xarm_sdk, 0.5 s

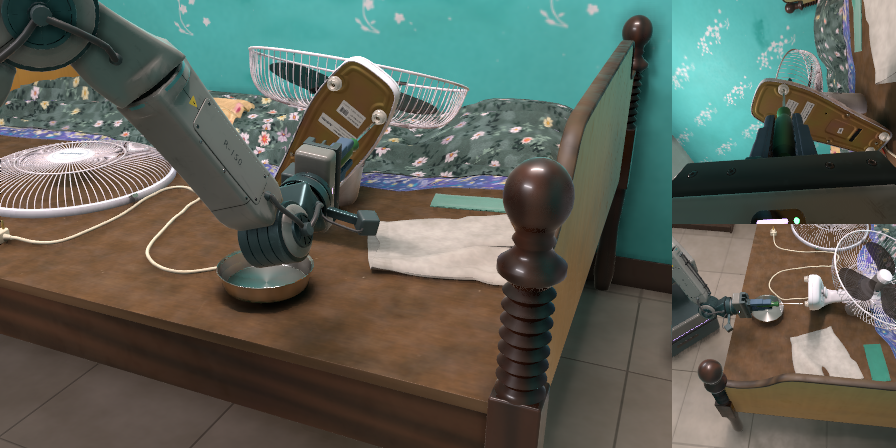R 715 257 707, 65 75 14, 0 18 -98, 20. Camera 390 -649 1007, 30 87 -39, 94 -33 -2
arm.set_servo_cartesian([714.6, 257.2, 706.6, -82.0, 6.9, -40.1])
arm.set_gripper_position(154)

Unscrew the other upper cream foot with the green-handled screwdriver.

arm.set_servo_cartesian([712.6, 258.3, 706.6, -57.5, 71.1, -11.7])
arm.set_gripper_position(0)
